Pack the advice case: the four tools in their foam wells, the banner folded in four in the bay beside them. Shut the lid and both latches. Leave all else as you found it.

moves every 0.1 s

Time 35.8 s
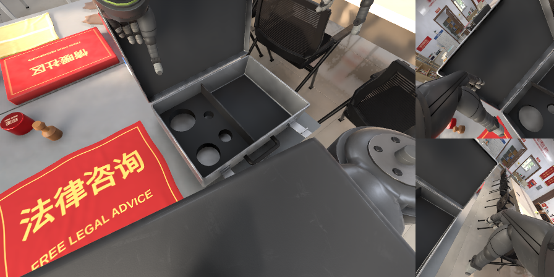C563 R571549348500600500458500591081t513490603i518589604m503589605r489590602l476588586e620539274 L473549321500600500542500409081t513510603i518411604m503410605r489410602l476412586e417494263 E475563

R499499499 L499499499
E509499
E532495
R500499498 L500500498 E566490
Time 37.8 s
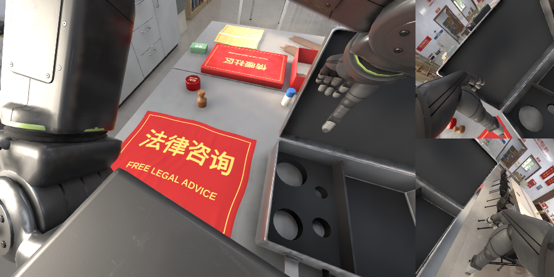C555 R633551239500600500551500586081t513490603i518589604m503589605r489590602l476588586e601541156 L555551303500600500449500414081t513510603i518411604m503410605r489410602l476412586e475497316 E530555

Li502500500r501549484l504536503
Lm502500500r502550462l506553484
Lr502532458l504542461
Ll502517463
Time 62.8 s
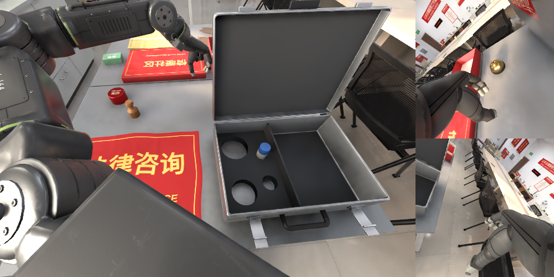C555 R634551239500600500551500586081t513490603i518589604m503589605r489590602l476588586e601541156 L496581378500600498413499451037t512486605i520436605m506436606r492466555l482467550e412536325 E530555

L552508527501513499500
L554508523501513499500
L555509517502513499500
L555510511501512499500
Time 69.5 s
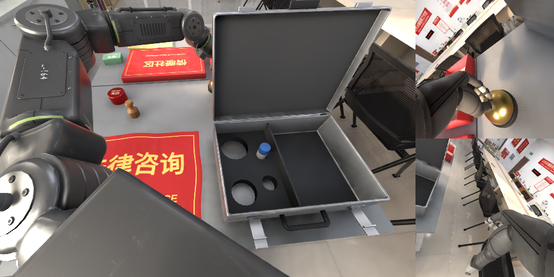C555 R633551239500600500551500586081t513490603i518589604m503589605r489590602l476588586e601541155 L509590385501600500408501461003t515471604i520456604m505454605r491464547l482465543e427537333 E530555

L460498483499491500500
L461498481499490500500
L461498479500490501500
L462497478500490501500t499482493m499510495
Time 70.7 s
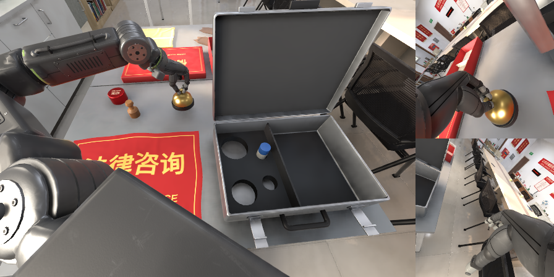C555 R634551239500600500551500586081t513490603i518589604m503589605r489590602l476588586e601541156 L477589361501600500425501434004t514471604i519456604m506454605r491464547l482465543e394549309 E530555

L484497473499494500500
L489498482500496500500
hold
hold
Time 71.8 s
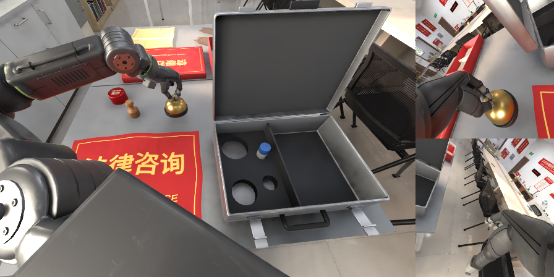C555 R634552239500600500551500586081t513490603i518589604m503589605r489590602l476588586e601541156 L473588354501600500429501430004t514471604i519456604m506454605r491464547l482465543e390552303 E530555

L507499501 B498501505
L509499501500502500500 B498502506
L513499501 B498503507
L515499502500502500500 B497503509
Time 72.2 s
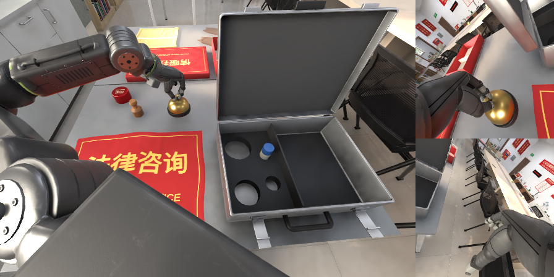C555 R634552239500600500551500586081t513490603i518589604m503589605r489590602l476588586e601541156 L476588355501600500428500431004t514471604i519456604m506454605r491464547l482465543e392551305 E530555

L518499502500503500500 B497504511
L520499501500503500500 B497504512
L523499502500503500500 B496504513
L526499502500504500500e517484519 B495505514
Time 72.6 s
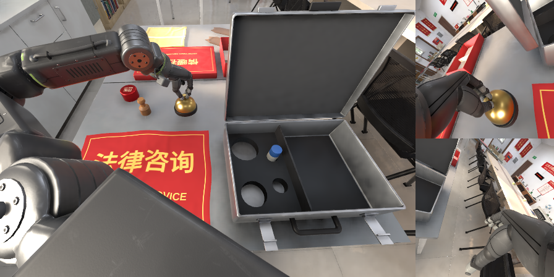C555 R634551239500600500551500586081t513490603i518589604m503589605r489590602l476588586e601541156 L482588355500600500426500433004t514471604i519456604m506454605r491464547l482465543e396548310 E530555

L528498501500504500500e518483521 B495506516
L529499502500505499500i499507497m498511494e521480521 B495506517
L531499502500505499500e524481522 B495506518
L534499502500505500500 B494506519
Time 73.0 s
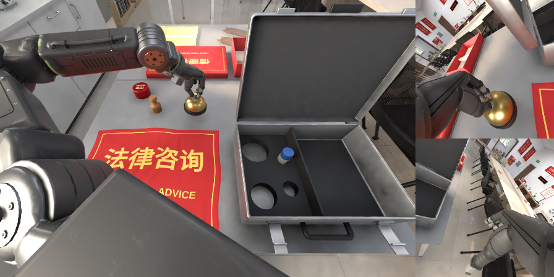C555 R634551239500600500551500586081t513490603i518589604m503589605r489590602l476588586e601541156 L492588356500600499422500437002t514470604i520456604m503454605r491464547l482465543e402542317 E530555

L536499501501505500500t501483493i498507497m501509496 B494507520
L538499500501505500500t501482493i497507497m502510496 B494507521
L540499500500506499500 B493508522
L542499499500506499500 B493508522
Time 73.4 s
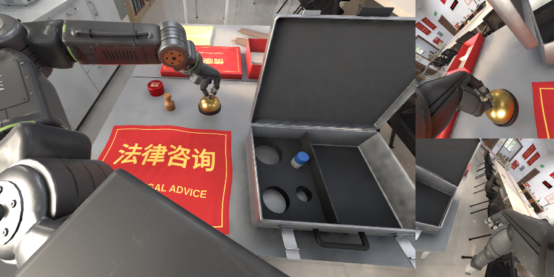C555 R633552239500600500551500586081t513490603i518589604m503589605r489590602l476588586e601541155 L503588357500600500419500442002t516470604i519456604m506453606r491464547l482465543e412536325 E530555

L542498498500506499500 B493508523
L544499497500506499500 B493508524
L545499496500507500500e542487518 B493508524
L545499496501507499500e543488516 B493508524
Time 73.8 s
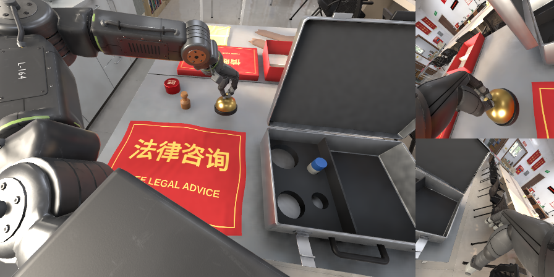C555 R633552239500600500551500586081t513490603i518589604m503589605r489590602l476588586e601541155 L517588356500600499415500447003t516470604i519456604m506454606r491464547l482465543e424533331 E530555

L545499495501507500500e543489514 B492508525
L546499494501507499500e543491512 B492509525
L546498493500507499500 B492509525
L546498493500507499500 B492508525
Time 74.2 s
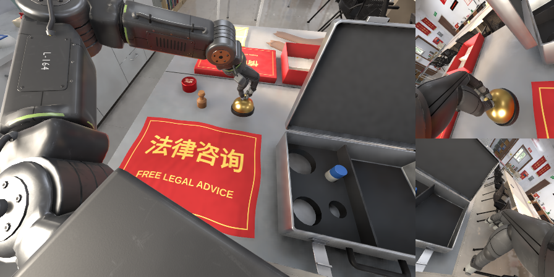C555 R633552239500600500551500586081t513490603i518589604m503589605r489590602l476588586e601541155 L532588355500600500411500454003t516470604i519456604m506454606r491464547l482465543e438529335 E530555

L546499492500507499500 B492508525
L546499490500506500500 B493509524
L544499490500506500500 B493509524
L543499490500506499500 B493508524
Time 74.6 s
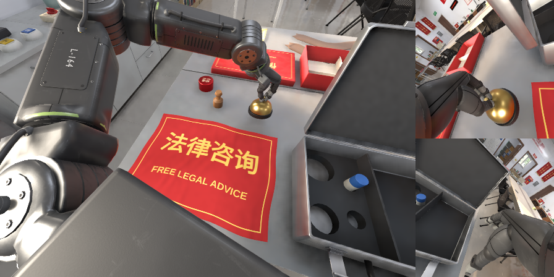C555 R633552239500600500551500586081t513490603i518589604m503589605r489590602l476588586e601541155 L547588352500600499408499461003t516470604i519456604m506454606r491464547l482465543e452529337 E530555

L542499489500507499500e541501500 B493508524
L542498488501507499500 B493508523
L540498488501506499500 B493507522
L538498487501506499500 B493507521
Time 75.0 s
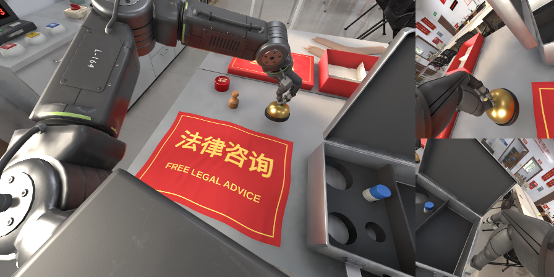C555 R633551239500600500551500586081t513490603i518589604m503589605r489590602l476588586e601541155 L560588348500600500405500467003t516470604i519456604m506454606r491464547l482465543e465530337 E530555

L537499487500505499500 B494507521
L535499487500505499500t498482492i499508497m498511494 B494507520
L533499488500505499500 B494507519
L531499488500505500500e532504492 B494506518
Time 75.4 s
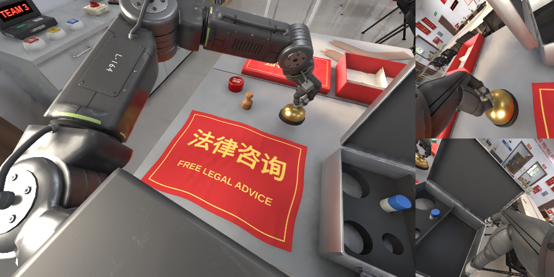C555 R633552239500600500551500586081t513490603i518589604m503589605r489590602l476588586e601541155 L572588344500600499404500473001t516469604i520457604m505454605r491464547l482465543e475532335 E530555

L529498488500505500500 B495505517
L527499488500504500500 B496505515
L525499489500504499500 B496505514
L522499490500504499500 B496505513
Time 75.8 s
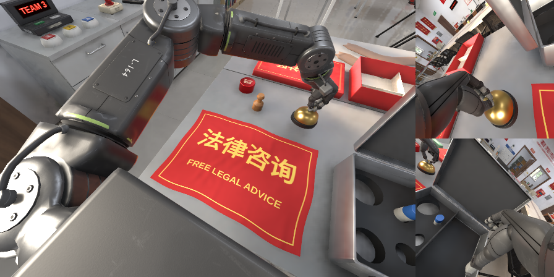C555 R633552239500600500551500586081t513490603i518589604m503589605r489590602l476588586e600541155 L581588341500600499402499478001t516469603i520457604m504454605r491464547l482465543e484533333 E530555

L519498490 B496504512
L517499490501503499500 B497504510
L516499492 B497503509
L513499494500502500500 B498502507
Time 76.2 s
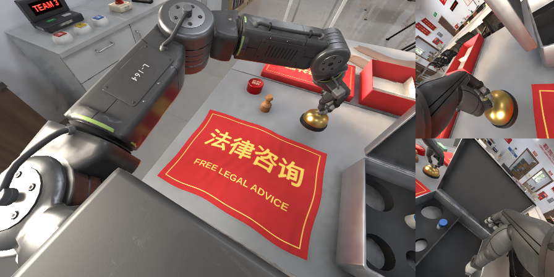C555 R633552239500600500551500586081t513490603i518589604m503589605r489590602l476588586e601541155 L588588338500600500402500481001t516469603i520457604m504454605r491464547l482465543e490535331 E530555

L510498494500502500500t497483493i498506497 B498502506
L507498495 B499502504
L504499497 B499501503
L502499498
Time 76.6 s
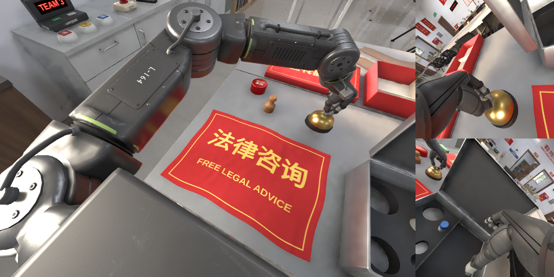C555 R633552239500600500551500586081t513490603i518589604m503589605r489590602l476588586e601541155 L591588337500600499401500483001t516469603i520457604m504454605r491464547l482465543e493536329 E530555

hold
hold
hold
hold
L494494494t496484493m500510495
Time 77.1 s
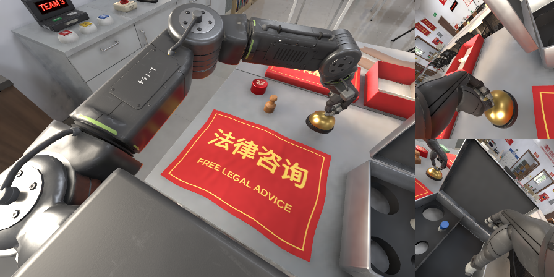C555 R633552239500600500551500586081t513490603i518589604m503589605r489590602l476588586e600541155 L591588336500600499401500483001t516469604i520458604m504454605r491464547l482465543e494536329 E530555

L490489486t495486495i498505498m500509496
L487482476t495487495i498504498m500508496
L485477467500499500500t495488496i499504499
L485476461t496489496i499503499m501508496
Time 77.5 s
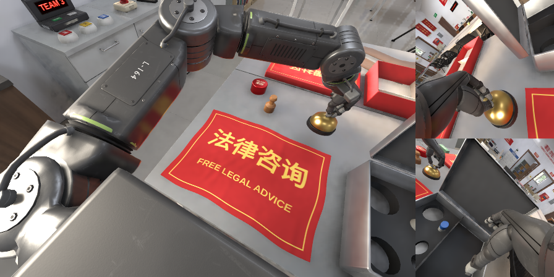C555 R633552239500600500551500586081t513490603i518589604m503589605r489590602l476588586e600541155 L588584330500600500402500483002t514470604i520457604m504453606r491464547l482465543e490532330 E530555

L486476459500499500500e492472495
L489479458
L491481456500499500500t498489496m499508497
L494484453i499502499
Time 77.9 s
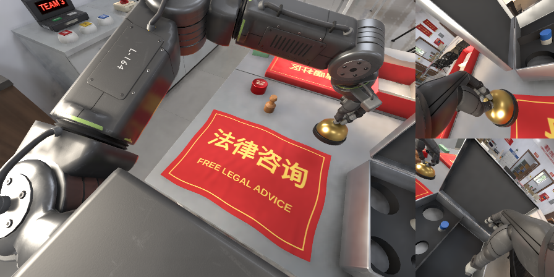C555 R633552239500600500551500586081t513490603i518589604m503589605r489590602l476588586e601541155 L585578318500600500402501481003t513471604i519457604m506452606r491464547l482465543e488523328 E530555

L497485451
L502487451t499489496e514481483
L507488452500499500500m500508496
L515492456
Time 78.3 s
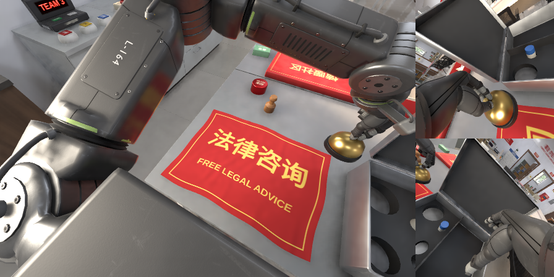C555 R633552239500600500551500586081t513490603i518589604m503589605r489590602l476588586e601541156 L585573303500600500402501481003t513470604i519457605m505453606r491464547l482465543e492517323 E530555

L523496459e532503480
L529499462499500500500e537516482
L533501463e539526482
L534502465e540532481
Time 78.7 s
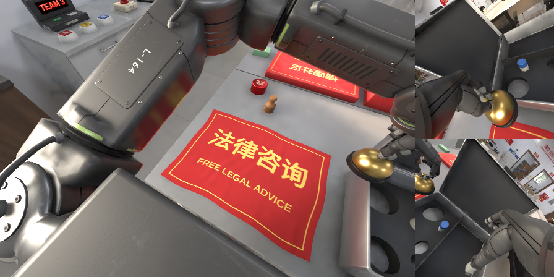C555 R633552239500600500551500586081t513490603i518589604m503589605r489590602l476588586e601541156 L594573290500600500402500480003t513471604i519457605m505452606r491464547l482465543e502520317 E530555

L535505467t500489496e538532478
L534512472e537535477
L531520478e533534477
L525530486e526536482
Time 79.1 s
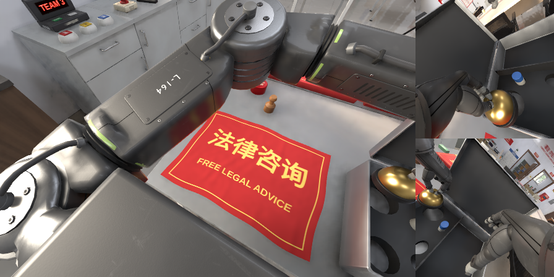C555 R633552239500600500551500586081t513490603i518589604m503589605r489590602l476588586e600541156 L605576281499600500402499480003t514470604i519457605m505452606r491464547l482465543e514530310 E530555

L517536492e518539489
L509534497
L503528499
L500517500
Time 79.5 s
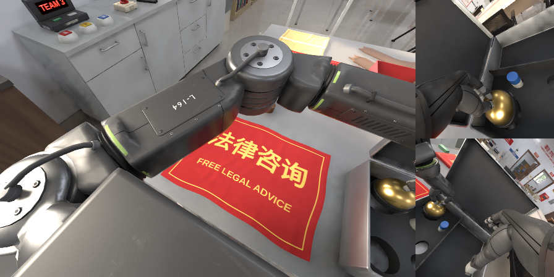C555 R633552239500600500551500586081t513490603i518589604m503589605r489590602l476588586e600541156 L609587279500600499402500480003t514470604i519457605m505452606r491464547l482465543e518540308 E530555

hold
Lt501489496
hold
hold
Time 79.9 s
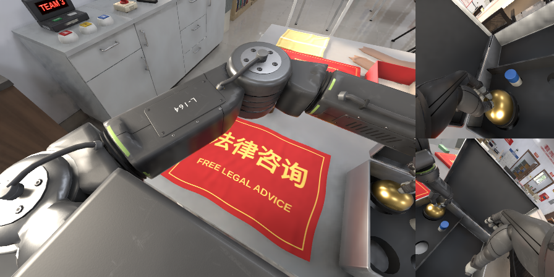C555 R633552239500600500551500586081t513490603i518589604m503589605r489590602l476588586e600541156 L609589279500600500402500480003t515470604i519456605m505453606r491464547l482465543e518542308 E530555

hold
hold
L498500500
L496502500e500505501
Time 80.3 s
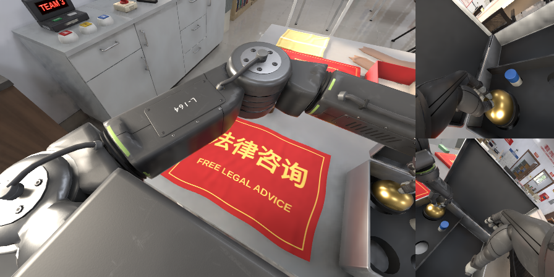C555 R633552239500600500551500586081t513490603i518589604m503589605r489590602l476588586e600541156 L609589279500600500402500480003t515470604i519456605m505453606r491464547l482465543e518542308 E530555

L495504500e500509502
L496505500e500514502
L497505500
L498505500
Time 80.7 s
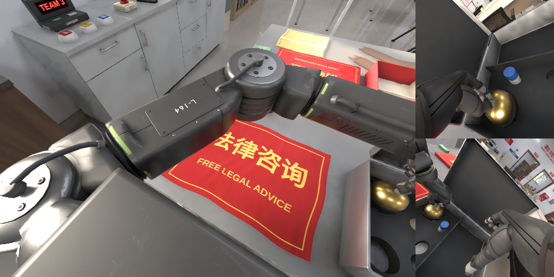C555 R633552239500600500551500586081t513490603i518589604m503589605r489590602l476588586e600541156 L609591279500600500402500480003t515470604i519456605m505453606r491464547l482465543e518545309 E530555

L499505500
L499505500
L499505500
L498506500
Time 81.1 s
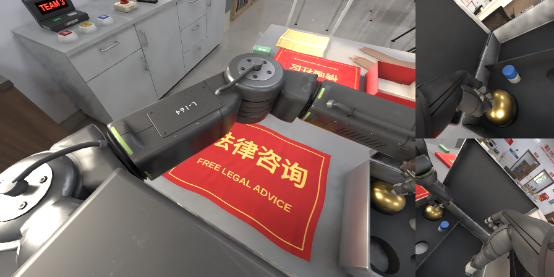C555 R633552239500600500551500586081t513490603i518589604m503589605r489590602l476588586e600541156 L609593279500600500402500480003t516470604i519456605m505452606r491464547l482465543e518546309 E530555

L499498499t499491497i499505498
hold
L499497498
hold
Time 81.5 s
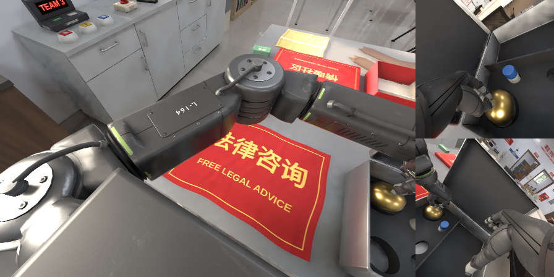C555 R633552239500600500551500586081t513490603i518589604m503589605r489590602l476588586e600541156 L609593279500600499402500480003t515470604i519456605m505452606r491464547l482465543e518547309 E530555

L498499500
L498499500
hold
L498498500
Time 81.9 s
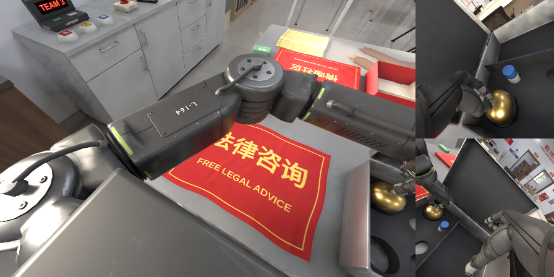C555 R633552239500600500551500586081t513490603i518589604m503589605r489590602l476588586e600541156 L609593279500600500402500480003t515470604i519457605m505452606r491464547l482465543e518547309 E530555

L498497501
L498498502
L498499502
L498501502
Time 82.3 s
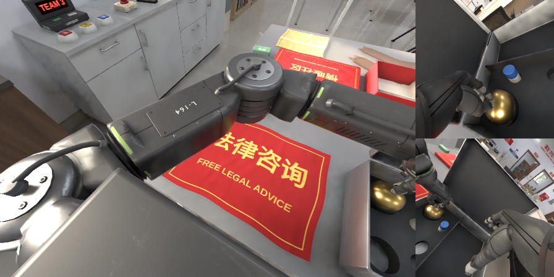C555 R633552239500600500551500586081t513490603i518589604m503589605r489590602l476588586e600541156 L609592280500600500402500480003t515470604i519457605m505452606r491464547l482465543e517546310 E530555

L498503501
L499505500
L499506500
L499506499
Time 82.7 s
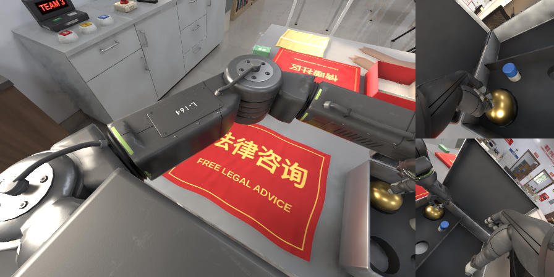C555 R633552239500600500551500586081t513490603i518589604m503589605r489590602l476588586e600541156 L609594280500600500402500480003t515470604i519457605m505452606r491464547l482465543e517547310 E530555

L499506499
L499506499
L498507500
L498507500
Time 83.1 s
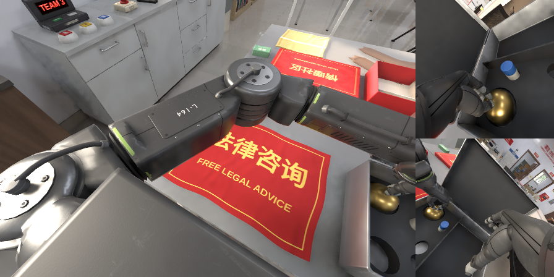C555 R633552239500600500551500586081t513490603i518589604m503589605r489590602l476588586e600541156 L609597280500600500402500480003t515470604i519457605m505452606r491464547l482465543e517549310 E530555

L498507500e501508499
L499498500i499503499m499508496e501500498
hold
L498496501
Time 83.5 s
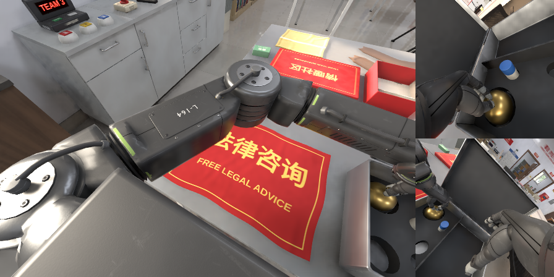C555 R633552239500600500551500586081t513490603i518589604m503589605r489590602l476588586e600541156 L609597280500600500402500480003t516471604i519457604m505454605r491464547l482465543e517549310 E530555

hold
hold
hold
L498501500t498489496
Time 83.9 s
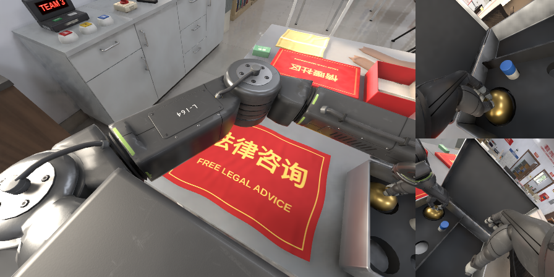C555 R633552239500600500551500586081t513490603i518589604m503589605r489590602l476588586e600541156 L608597280500600500402500480003t516471604i519457605m504453605r491464547l482465543e517549310 E530555

L498502500
L498502499
L498502500
hold
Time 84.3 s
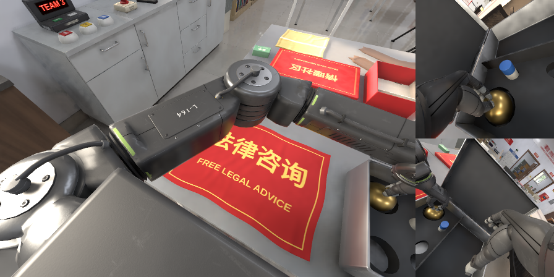C555 R633552239500600500551500586081t513490603i518589604m503589605r489590602l476588586e600541156 L609597280501600500402501480003t516471604i519457605m504454605r491464547l482465543e517549310 E530555

hold
L499499500500500500500
hold
hold
hold
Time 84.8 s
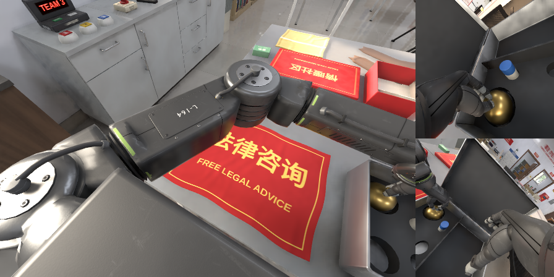C555 R633552239500600500551500586081t513490603i518589604m503589605r489590602l476588586e600541156 L609597280501600500402501480003t516471604i519457605m504454605r491464547l482465543e517549310 E530555

Lt497489496m501507498
hold
hold
hold
Lt497489497m499505498
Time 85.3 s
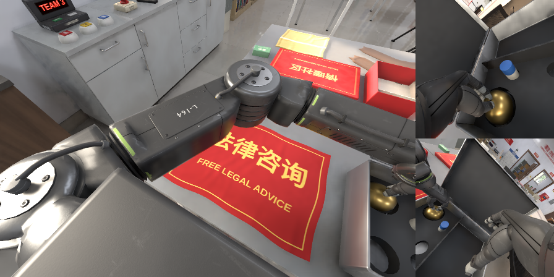C555 R633552239500600500551500586081t513490603i518589604m503589605r489590602l476588586e600541156 L609597280501600500402501480003t516471604i519457605m506454605r491464547l482465543e517549310 E530555

Lt498495498i500501499m500503499
Lt500500499i500499500m501500500
Lt500501500m500499500
Lt500501500i500498500m500498500
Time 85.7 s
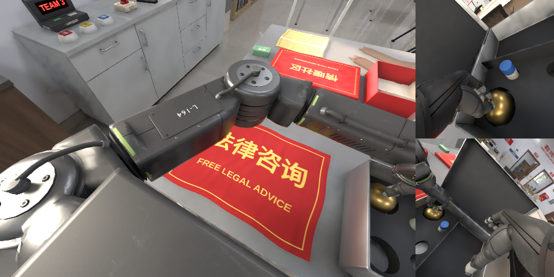C555 R633552239500600500551500586081t513490603i518589604m503589605r489590602l476588586e600541156 L609597280501600500402500480006t516473604i519456605m506453605r491464547l482465543e517549310 E530555

Lt499501500i500498500m500497500
Lt499503500i500497500m500496500
Lt498510500i501487500m500489500r500501503l500500502
Lt497516500i501484500m500486500l500502504
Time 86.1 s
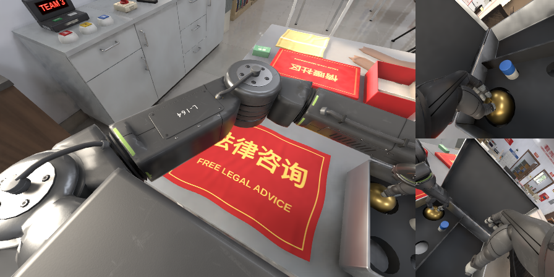C555 R633552239500600500551500586081t513490603i518589604m503589605r489590602l476588586e600541156 L609597280501600500402500480016t515477604i520450605m506448605r491465548l481465543e517549310 E530555

Lt497510500i500484500r501502504l500501503
Lt498503500i500493500r500501504l501502504
Lt499498500r500500504l501501503
Lm499500500
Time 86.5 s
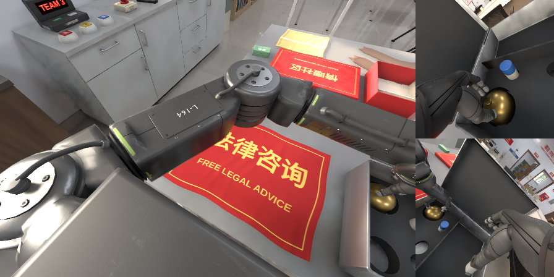C555 R633552239500600500551500586081t513490603i518589604m503589605r489590602l476588586e600541156 L609597280501600500402500480037t513486604i520436605m506437605r491466553l482467548e517549310 E530555

Lr500500502l500500502
hold
hold
L498489500t500503500i500497500m500496500
L496478500500499500500t500507500i500492500m500492500
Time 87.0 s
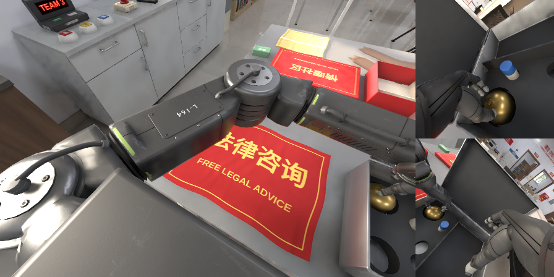C555 R633552239500600500551500586081t513490603i518589604m503589605r489590602l476588586e600541156 L609596280500600500402500480039t513486605i520435605m505435605r492466555l482467550e517549310 E530555

L491463503500498500500t500507500
L484454506501497500500
L474453512501496500500e481466517
L465458518501495500500e474462522
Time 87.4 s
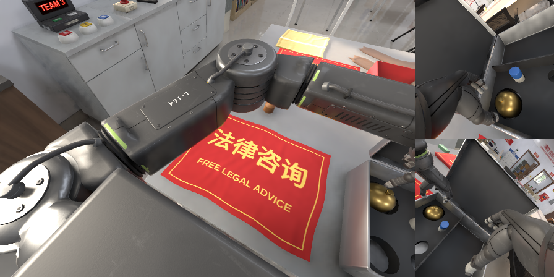C555 R633552239500600500551500586081t513490603i518589604m503589605r489590602l476588586e600541156 L604583282501600500403501477051t513492605i520429605m505429605r492466555l482467550e515542313 E530555

L459470528500494500500e466468528
L456480536500493501500
L456489542499492501500
L457493545500492501500
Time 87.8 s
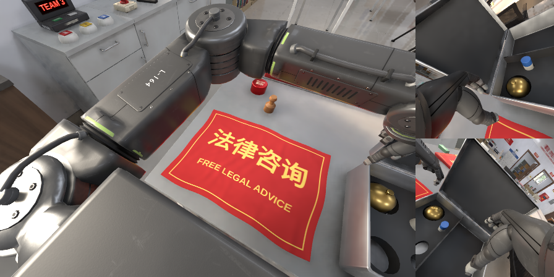C555 R633552239500600500551500586081t513490603i518589604m503589605r489590602l476588586e601541156 L591576293501600500405501470051t513492605i520429605m505429605r492466555l482467550e503534322 E530555

L459495547500493501500
L460496548500493501500e456497525
L461498550500493501500
L462499551500493500500
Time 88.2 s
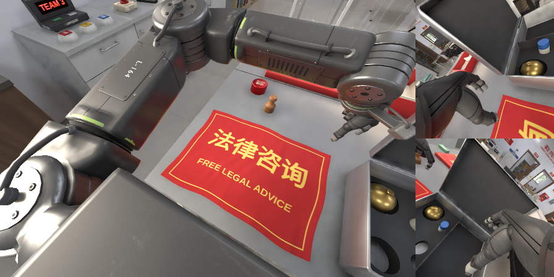C555 R633552239500600500551500586081t513490603i518589604m503589605r489590602l476588586e601541156 L579575309501600500407501462051t513492605i520429605m505429605r492466555l482467550e489533331 E530555

L465499553500493500500
L468500555500493500500
L471502556500493501500
L474505557500493501500
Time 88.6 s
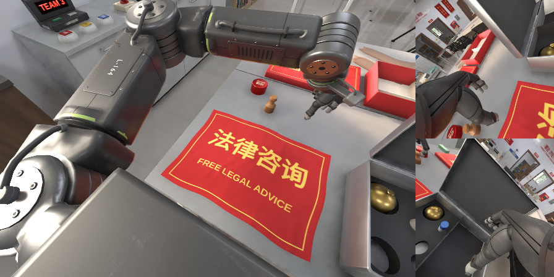C555 R633552239500600500551500586081t513490603i518589604m503589605r489590602l476588586e601541155 L569576326501600500410501455051t513492605i520429605m505429605r492466555l482467550e476535336 E530555

L478507558500493501500e474507507
L481508558500493500500e479505505
L483509558500493500500e482507504
L483511558501493500500e486513504
